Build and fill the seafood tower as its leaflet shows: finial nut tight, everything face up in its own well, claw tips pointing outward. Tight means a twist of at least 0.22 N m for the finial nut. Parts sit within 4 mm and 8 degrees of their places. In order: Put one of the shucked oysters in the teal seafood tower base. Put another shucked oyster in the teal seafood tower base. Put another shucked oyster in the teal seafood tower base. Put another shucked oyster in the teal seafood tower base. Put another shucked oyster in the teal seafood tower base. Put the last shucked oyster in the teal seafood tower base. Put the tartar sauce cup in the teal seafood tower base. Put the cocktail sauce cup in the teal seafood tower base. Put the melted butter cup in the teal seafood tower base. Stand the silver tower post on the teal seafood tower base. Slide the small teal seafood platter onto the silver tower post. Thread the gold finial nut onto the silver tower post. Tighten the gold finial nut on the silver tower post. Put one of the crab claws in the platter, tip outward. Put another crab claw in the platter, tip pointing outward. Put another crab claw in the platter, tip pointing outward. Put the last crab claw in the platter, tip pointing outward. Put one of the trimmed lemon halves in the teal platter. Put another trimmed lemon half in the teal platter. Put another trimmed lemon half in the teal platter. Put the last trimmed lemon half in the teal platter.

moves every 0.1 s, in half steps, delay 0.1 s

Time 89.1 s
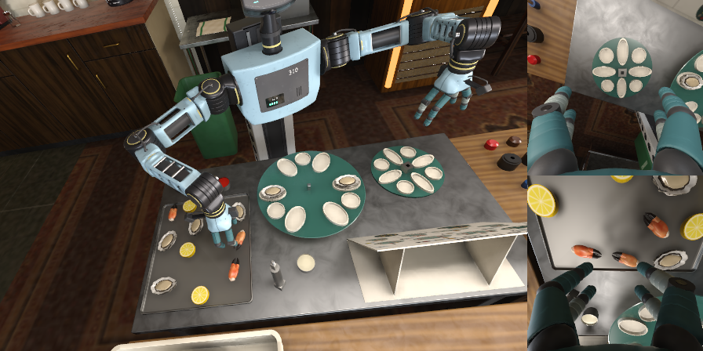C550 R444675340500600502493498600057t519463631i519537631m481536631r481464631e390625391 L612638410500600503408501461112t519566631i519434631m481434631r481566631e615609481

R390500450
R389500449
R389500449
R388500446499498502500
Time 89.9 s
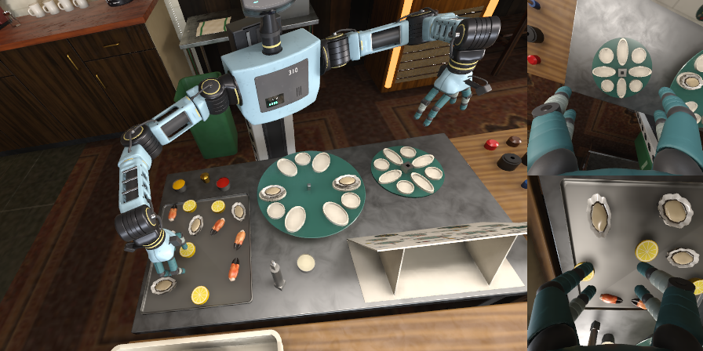C550 R407675322501600502492498600057t519463631i519537631m481536631r481464631e387624394 L612638410500600503408501461112t519566631i519434631m481434631r481566631e615609481

R404514455
R418528463
R444544475
R471552486
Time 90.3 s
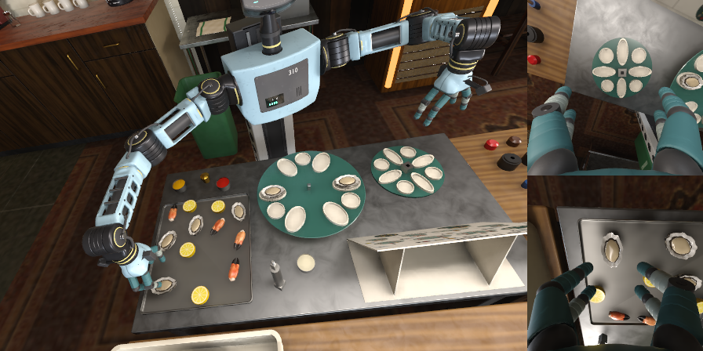C550 R392678314501600502492498600057t519463631i519537631m481536631r481464631e391625390 L612638410500600503408501461112t519566631i519434631m481434631r481566631e615609481

R491550496
R499538502
R502524504
hold
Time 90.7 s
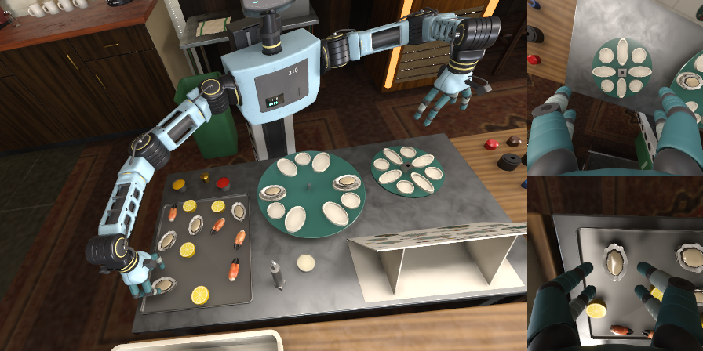C550 R389686313500600502492498600057t519463631i519537631m481536631r481464631e393627388 L612638410500600503408501461112t519566631i519434631m481434631r481566631e615609481

hold
R502498501
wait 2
R499506502
R499514502500498500500
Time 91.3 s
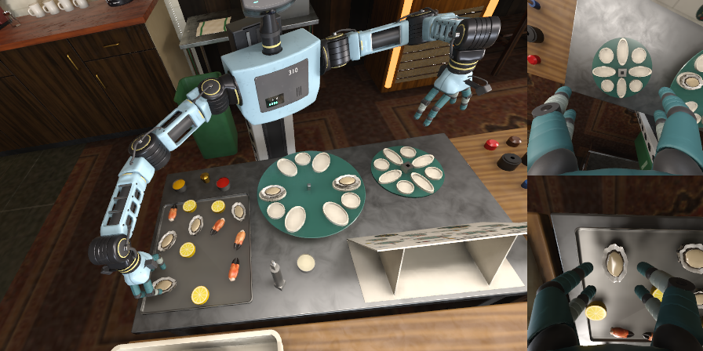C550 R389687313500600502492498600057t519463631i519537631m481536631r481464631e393628388 L612638410500600503408501461112t519566631i519434631m481434631r481566631e615609481

R499526502
R500534503500496500500
R500542503
R500544503500496500500
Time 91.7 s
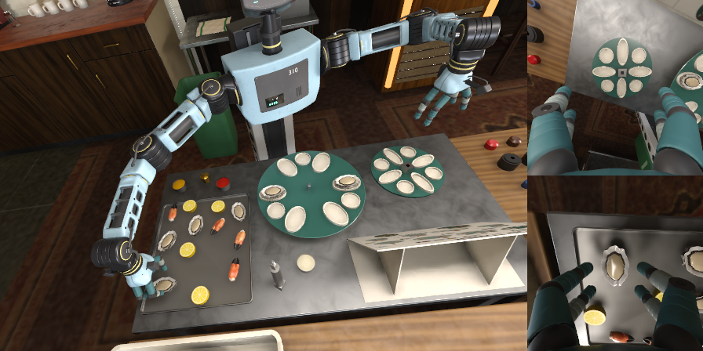C550 R389691313500600502491498600057t519463631i519537631m481536631r481464631e394629388 L612638410500600503408501461112t519566631i519434631m481434631r481566631e615609481

R500540503
R500534503
R500524503
R500518503
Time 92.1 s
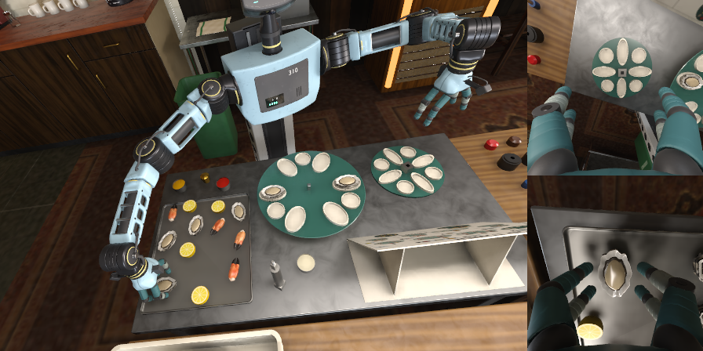C550 R389698313500600502489498599057t519463631i519537631m481536631r481464631e395632387 L612638410500600503408501461112t519566631i519434631m481434631r481566631e615609481

hold
hold
hold
Rt500505500i500495500m500495500r500505500
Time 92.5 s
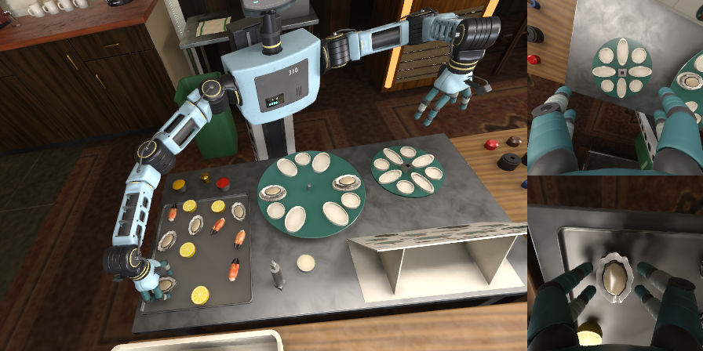C550 R389700313500600502489498599057t519463631i519537631m481536631r481464631e396632387 L612638410500600503408501461112t519566631i519434631m481434631r481566631e615609481

hold
Rt500505500i500495500m500495500
Rt500505500i500495500m500495500r500505500
Rt500505500i500495500m500495500r500505500
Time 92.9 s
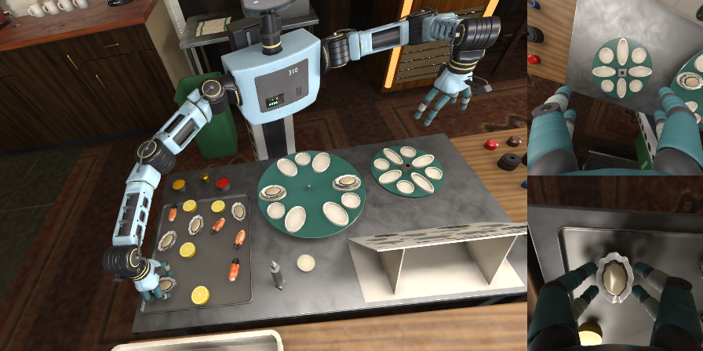C550 R389700313500600502489498599048t519468631i519533631m481532631r481468631e396632387 L612638410500600503408501461112t519566631i519434631m481434631r481566631e615609481

Rt500505500i500495500m500495500r500505500
Rt500505500i500495500m500495500r500505500
Rt499500500i500495500m500501500r500505500
Rt500503499i500495499m500495499r500504499
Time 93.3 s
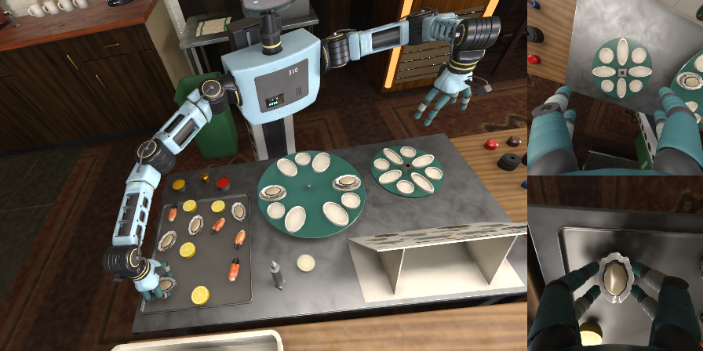C550 R389700313500600502489498599040t519472631i519529631m481529631r481472631e396632387 L612638410500600503408501461112t519566631i519434631m481434631r481566631e615609481

Rt500507498i500489497m500488497r500510497
Rt500512497i500483495m500481495r500516495
hold
Rr500516496
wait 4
R502498504
hold
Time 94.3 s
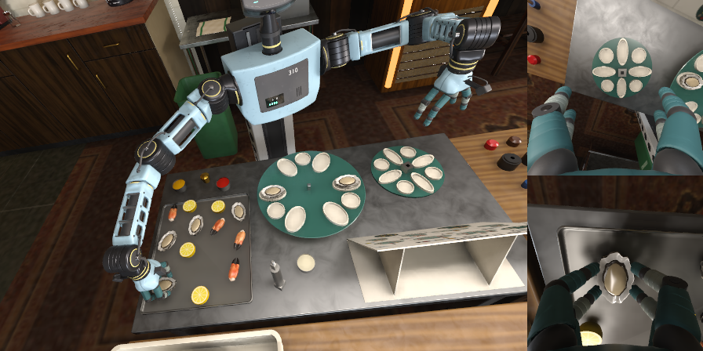C550 R389701313500600502489498599037t519473631i519527631m481528631r481474631e396632387 L612638410500600503408501461112t519566631i519434631m481434631r481566631e615609481

hold
hold
R500490503
R500480503
R500462503
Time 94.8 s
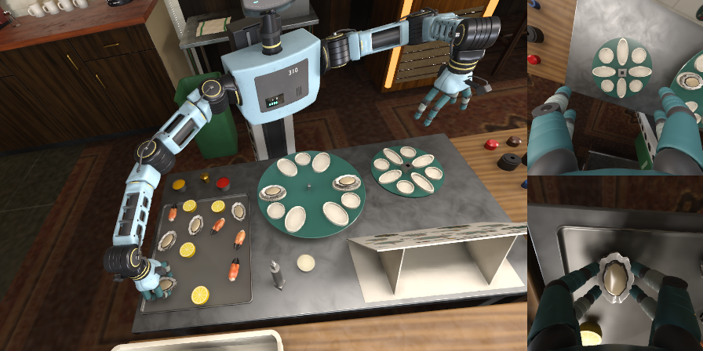C550 R389700313500600502489498599037t519473631i519527631m481528631r481474631e395632387 L612638410500600503408501461112t519566631i519434631m481434631r481566631e615609481

R502444504
R506422505
R516408509500496500500
R544416522500488500500
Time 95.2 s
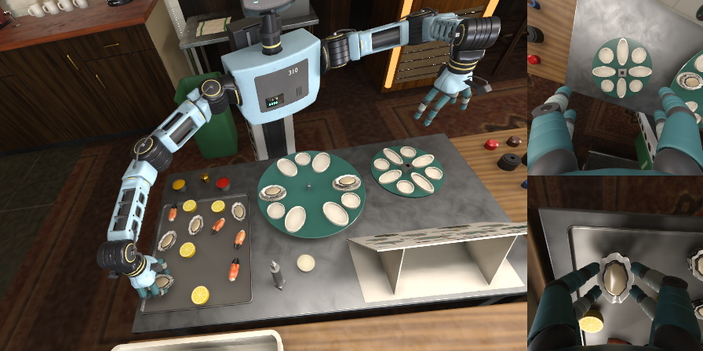C550 R390692313500600502489498599037t519473631i519527631m481528631r481474631e393630388 L612638410500600503408501461112t519566631i519434631m481434631r481566631e615609481

R573434536500480500500
R596458545500474500500
R608476549501472498500
R612488549501470498500
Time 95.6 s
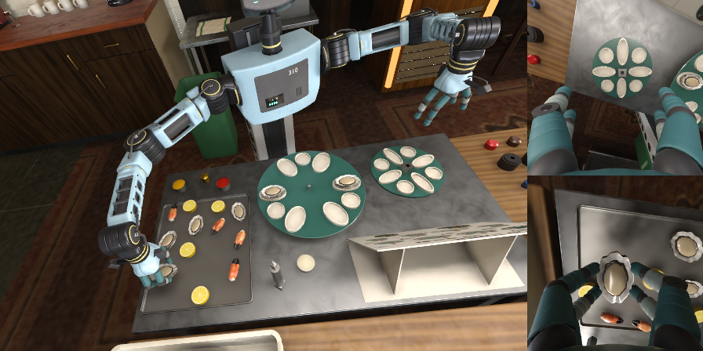C550 R399680317499600501480499598037t519474631i519527631m481527631r481474631e389626392 L612638410500600503408501461112t519566631i519434631m481434631r481566631e615609481

R613494552503470500500
R616494552503470500500e501496498
R617490553502470497500
R618488551502470497500
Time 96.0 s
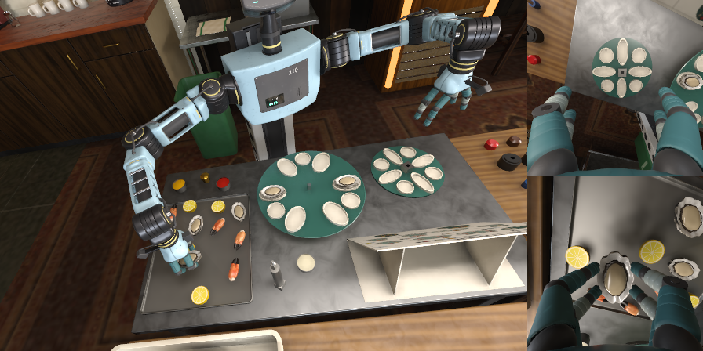C550 R418679325498600501464499593037t519474631i519527631m481527631r481474631e387625394 L612638410500600503408501461112t519566631i519434631m481434631r481566631e615609481

R618490551502468497500
R617494553501468498500
R614496553501468498500
R614496553501470498500
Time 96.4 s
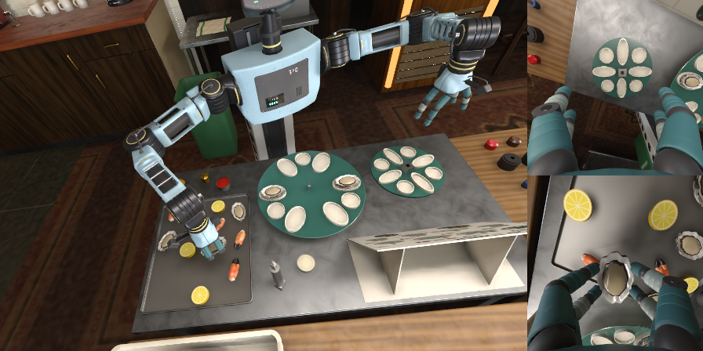C550 R437677333498600501448499585037t519474631i519527631m481527631r481474631e389626392 L612638410500600503408501461112t519566631i519434631m481434631r481566631e615609481

R613494552501470498500
R614492551501470498500e549508459
R615492549501470498500
R615492549501470498500
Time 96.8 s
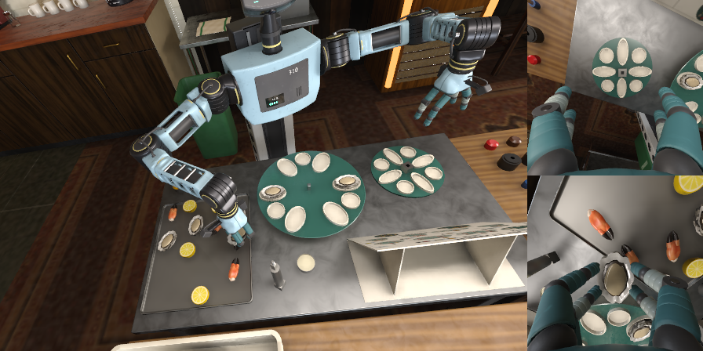C550 R456676342498600501434498575037t519474631i519527631m481527631r481474631e395628386 L612638410500600503408501461112t519566631i519434631m481434631r481566631e615609481

R612494549500470500500
R611494551500470500500
R611492551501470498500
R611494551501470498500
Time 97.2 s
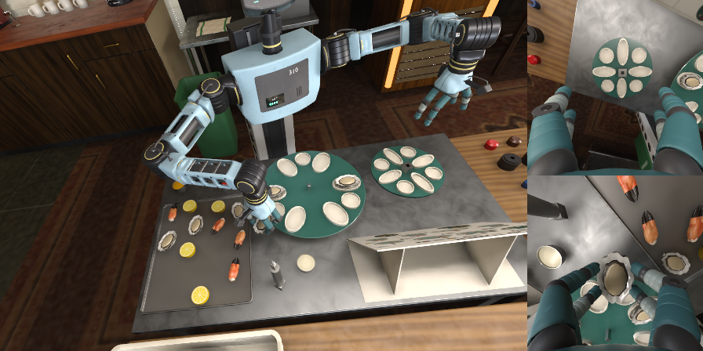C550 R475675349498600501422498562037t519474631i519527631m481527631r481474631e407630379 L612638410500600503408501461112t519566631i519434631m481434631r481566631e615609481

R608502549501470498500
R586526538498476499500
R558550525498484499500
R529560514
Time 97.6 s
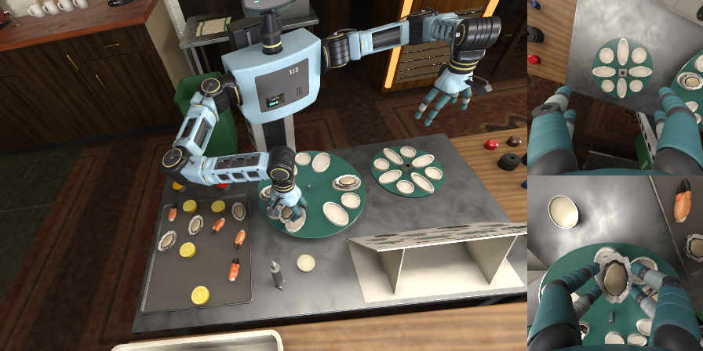C550 R493676357498600501412498548037t519474631i519527631m481527631r481474631e421632374 L612638410500600503408501461112t519566631i519434631m481434631r481566631e615609482

R511558505501496498500
R502542501
R497528500
hold
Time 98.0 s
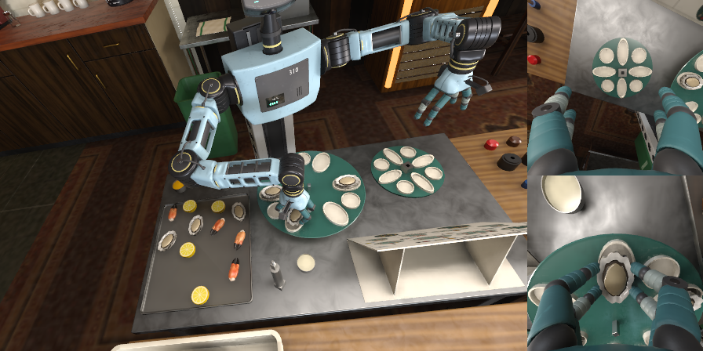C550 R497686358498600501411497545037t519474631i519527631m481527631r481474631e424636374 L612638410500600503408501461112t519566631i519434631m481434631r481566631e615609482

hold
R497500500498500499500
hold
hold
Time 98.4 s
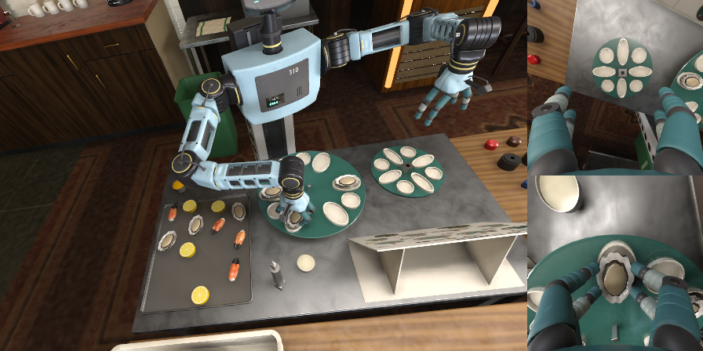C550 R497687358498600501410498544037t519474631i519527631m481527631r481474631e423636374 L612638410500600503408501461112t519566631i519434631m481434631r481566631e615609482

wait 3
R496500502
hold
hold
R497500500
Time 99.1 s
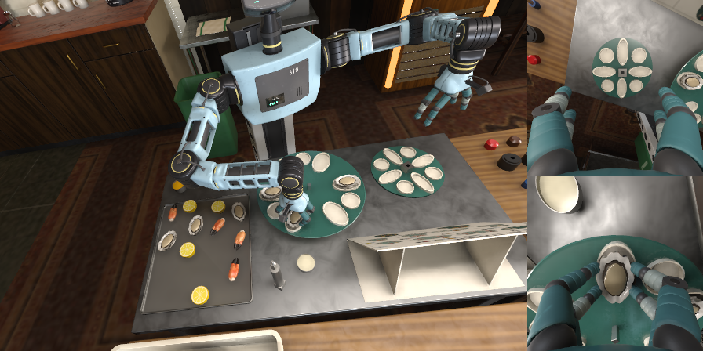C550 R497688358498600500410498544037t519474631i519527631m481527631r481474631e423636374 L612638410500600503408501461112t519566631i519434631m481434631r481566631e615609482

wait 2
R497498500500498500500
R496498499500496500500t500507498i499488497m499487497r499512497
Rt500503499i500496499m500496499r500504499
Rt500499500i500501500m500501500r500499500
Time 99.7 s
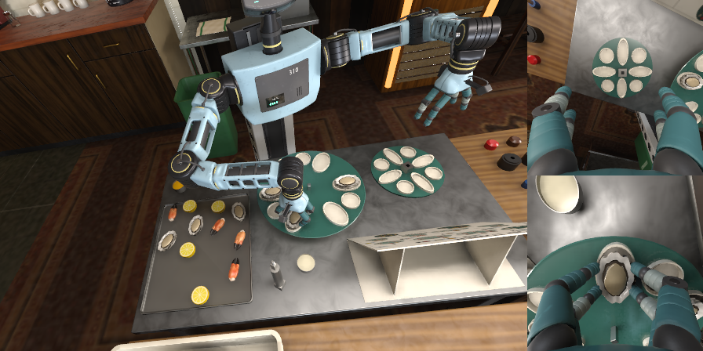C550 R496688358498600500410498543037t519473631i519527631m481527631r481474631e423636374 L612638410500600503408501461112t519566631i519434631m481434631r481566631e615609482

Rt500497500i500503500m500503500r500497500
Rt500495500i500505500m500505500r500495500
Rt500491500i500509500m500509500r500490500
Ri500507500m500507500r500492500
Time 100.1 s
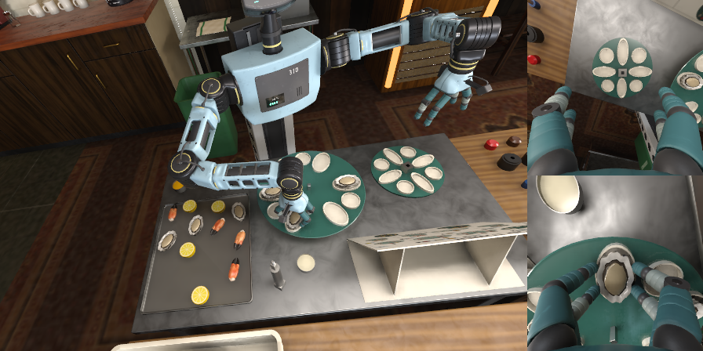C550 R496688358498600500410498543045t519470630i519531631m481531631r481470631e423636374 L612638410500600503408501461112t519566631i519434631m481434631r481566631e615609482

Rm500504500r500495500
hold
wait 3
R497484500
R496466502
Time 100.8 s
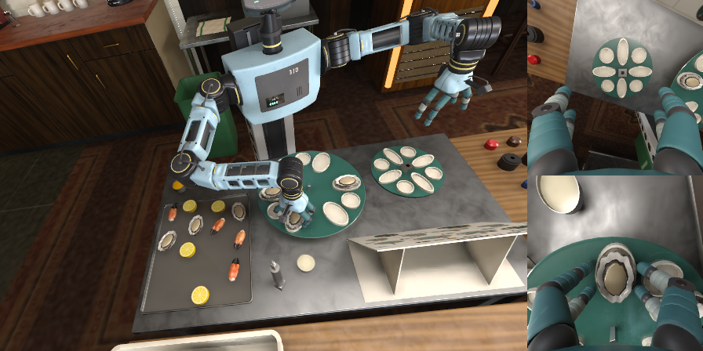C550 R496687358498600500410498543057t519463631i519536631m481536631r481464631e423636374 L612638410500600503408501461112t519566631i519434631m481434631r481566631e615609482

R489446502
R474434501
R441444499
R409462496
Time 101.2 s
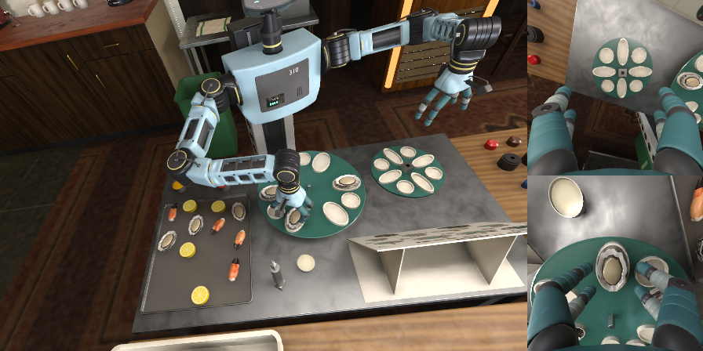C550 R494679358498600500410499543057t519463631i519537631m481536631r481464631e421634374 L612638410500600503408501461112t519566631i519434631m481434631r481566631e615609482

R386482494
R377492492
R373496492502502501500
R371498493
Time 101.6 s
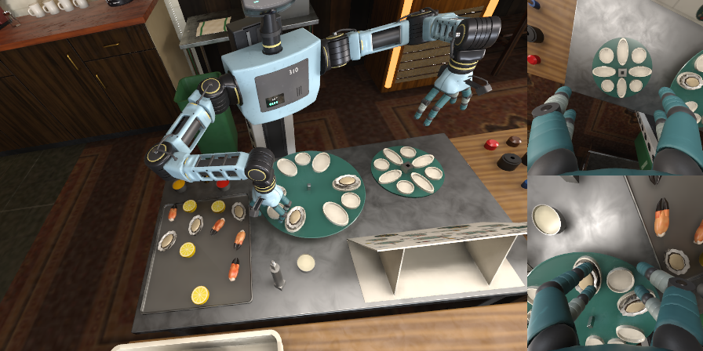C550 R476675356499600500410499543057t519463631i519537631m481536631r481464631e407630379 L612638410500600503408501461112t519566631i519434631m481434631r481566631e615609482

R373500492
R371498491
R373498492
R375496496
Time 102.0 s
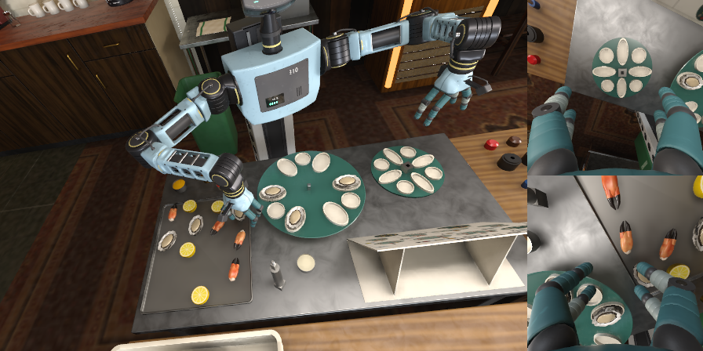C550 R455675355499600500410499544057t519463631i519537631m481536631r481464631e391626390 L612638410500600503408501461112t519566631i519434631m481434631r481566631e615609482

R375498496499502502500
R375496496
R373498494e458472576
R375498496
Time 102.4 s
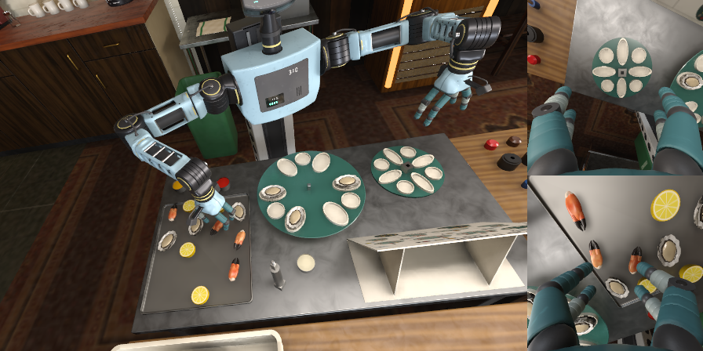C550 R434675353499600500410499544057t519463631i519537631m481536631r481464631e380620404 L612638410500600503408501461112t519566631i519434631m481434631r481566631e615609481

R375498496502502501500
R375498496
R376500497e482484556
R381500498
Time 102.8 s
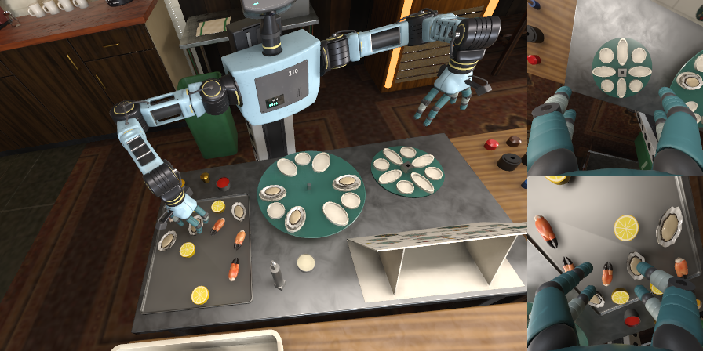C550 R413675352499600501411499545057t519463631i519537631m481536631r481464631e374616416 L612638410500600503408501461112t519566631i519434631m481434631r481566631e615609481

R381500498499502502500
R382502496
R389514496
R402526498
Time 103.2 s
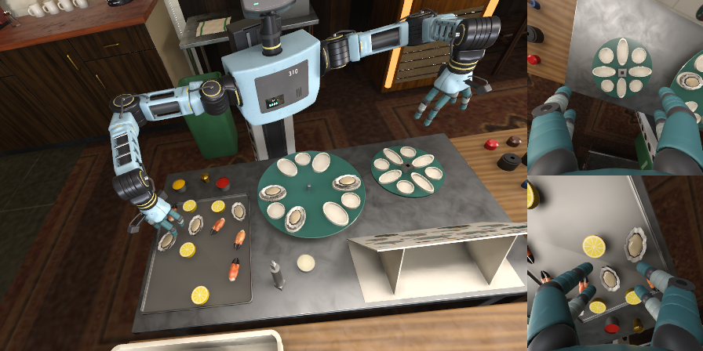C550 R393675351499600501411499546057t519463631i519537631m481536631r481464631e373613423 L612638410500600503408501461112t519566631i519434631m481434631r481566631e615609481

R433544501
R461554499
R486550499
R497540500
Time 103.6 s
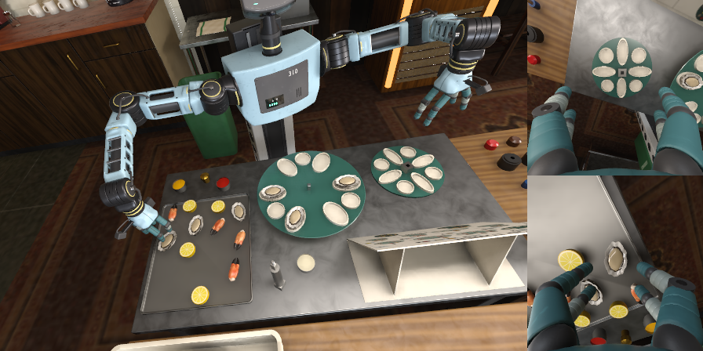C550 R382683351499600501411499546057t519463631i519537631m481536631r481464631e372613425 L612638410500600503408501461112t519566631i519434631m481434631r481566631e615609481

R500522503
R500510503
hold
R500500503
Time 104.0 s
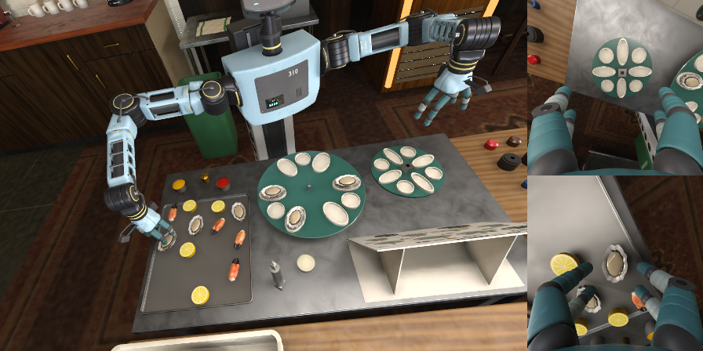C550 R381687351498600501411498546057t519463631i519537631m481536631r481464631e372613424 L612638410500600503408501461112t519566631i519434631m481434631r481566631e615609481

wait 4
R503498502
hold
hold
hold
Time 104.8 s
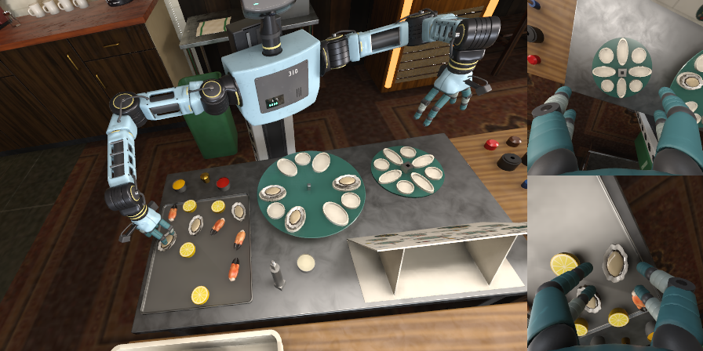C550 R382687351498600501411498546057t519463631i519537631m481536631r481464631e372613424 L612638410500600503408501461112t519566631i519434631m481434631r481566631e615609481

hold
R500506503
R500514503
R499526502
R500534500
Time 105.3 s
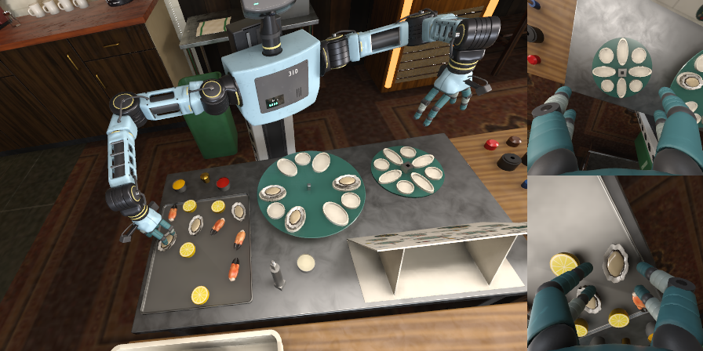C550 R382688351498600501411498546057t519463631i519537631m481536631r481464631e373613423 L612638410500600503408501461112t519566631i519434631m481434631r481566631e615609481

R500540500
R500542500
R500540503
R500534503
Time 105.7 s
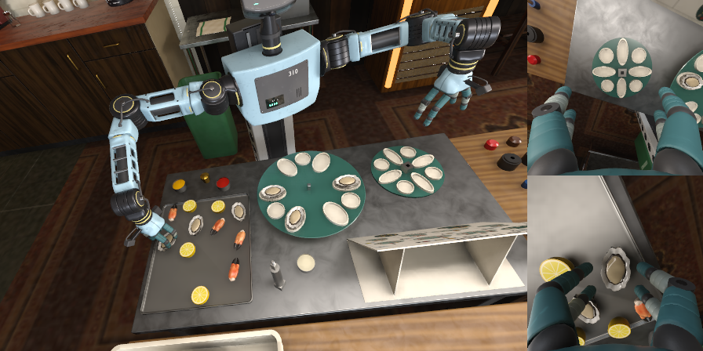C550 R382694351498600501411498546057t519463631i519537631m481536631r481464631e373614421 L612638410500600503408501461112t519566631i519434631m481434631r481566631e615609481

R500526503
R500518503
R500510503
hold
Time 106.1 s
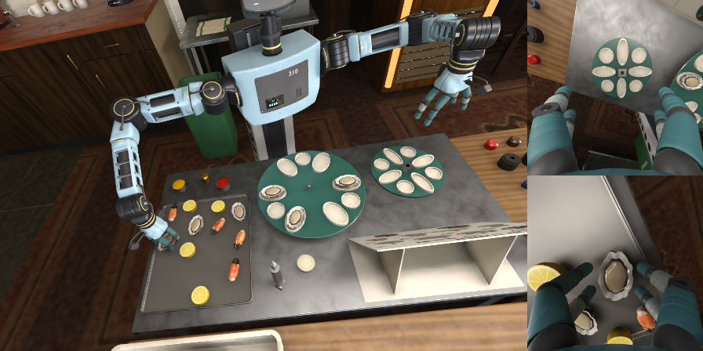C550 R382700351498600501411498546057t519463631i519537631m481536631r481464631e373615420 L612638410500600503408501461112t519566631i519434631m481434631r481566631e615609481

R500500503500498500500
Rt500505500i500495500m500495500r500505500
hold
Rt500505500i500495500m500495500
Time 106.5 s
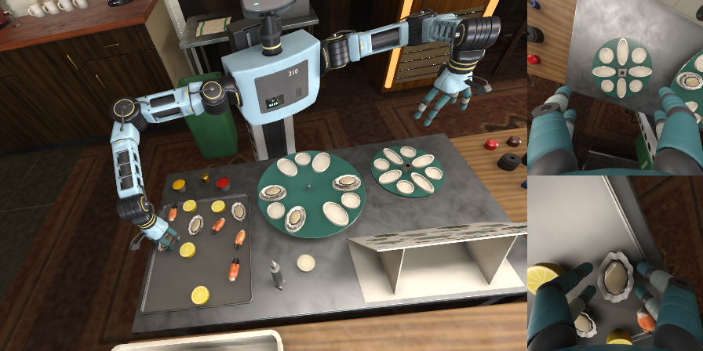C550 R382700351498600501411498545056t519464631i519536631m481536631r481464631e373615420 L612638410500600503408501461112t519566631i519434631m481434631r481566631e615609481

Rt500505500i500495500m500495500r500505500
Rt500505500i500495500m500495500r500505500
Ri500495500m500495500
Rt500504500i500495500m500495500r500505500
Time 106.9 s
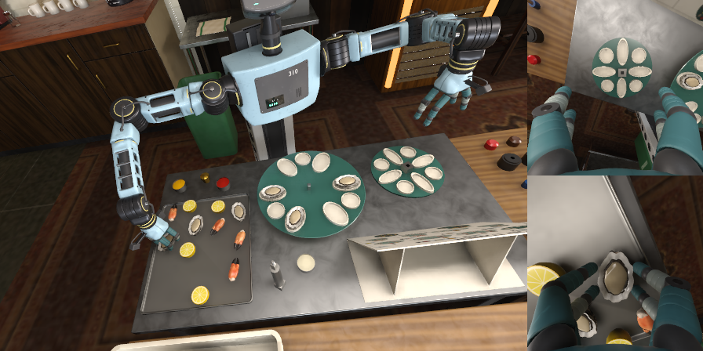C550 R382700351498600501411498545044t519470631i519530631m481530631r481470631e373615420 L612638410500600503408501461112t519566631i519434631m481434631r481566631e615609481

Rt500499500i500499500m500499500r500501500
Rt500503500i500494499m500494499r500506499
Rt500507498i500487497m500488497r500512497
Rt500511497i500483495m500483495r500517495
hold
Rt500510498
Rr500516496
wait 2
R499492502
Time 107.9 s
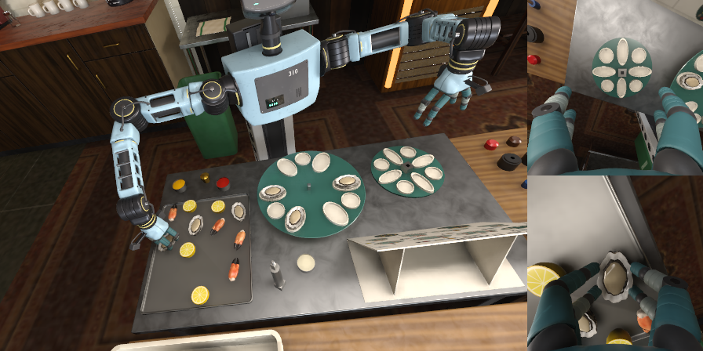C550 R382700351498600501411498545038t519473630i519527631m481527631r481473631e373615420 L612638410500600503408501461112t519566631i519434631m481434631r481566631e615609481

R500482503
R500464503
R503446502e495498516
R506424502
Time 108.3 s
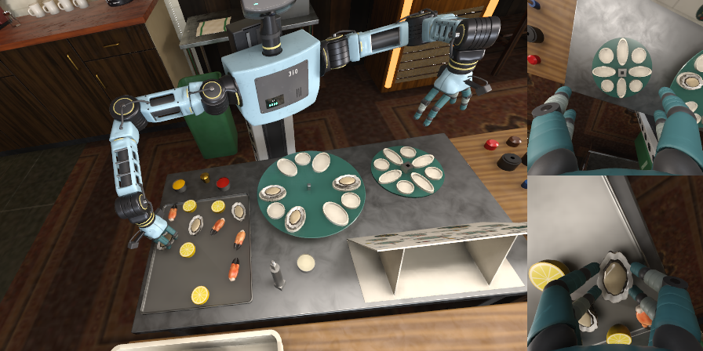C550 R382697351498600501411498545038t519473630i519527631m481527631r481473631e373614421 L612638410500600503408501461112t519566631i519434631m481434631r481566631e615609481

R515410503
R539416511
R568432519
R592456527
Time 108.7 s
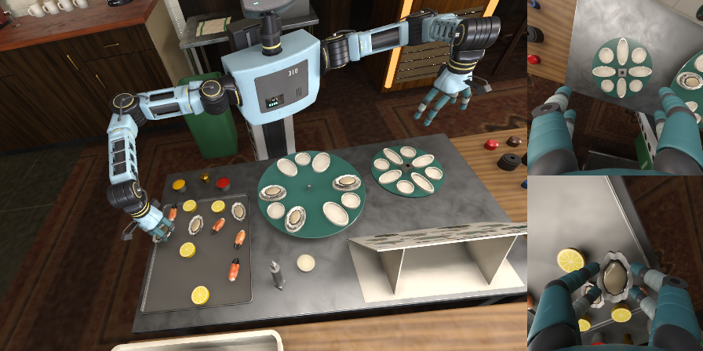C550 R386683352498600500411498545038t519473630i519527631m481527631r481473631e372613424 L612638410500600503408501461112t519566631i519434631m481434631r481566631e615609481

R604474533
R609486534
R610492535e502512484
R611494534
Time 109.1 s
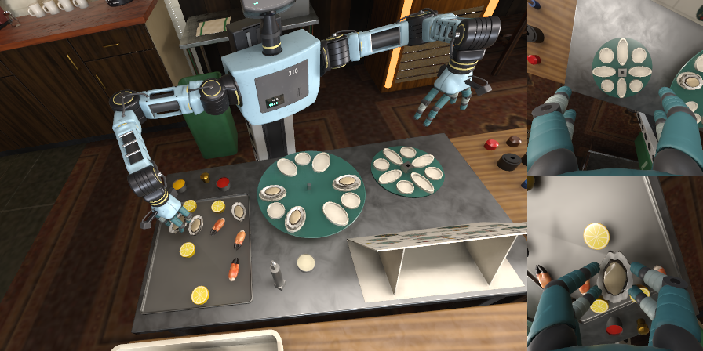C550 R403679356498600500411498545038t519473630i519527631m481527631r481473631e372612425 L612638410500600503408501461112t519566631i519434631m481434631r481566631e615609481

R611494534
R611496534
R613494535
R616494534
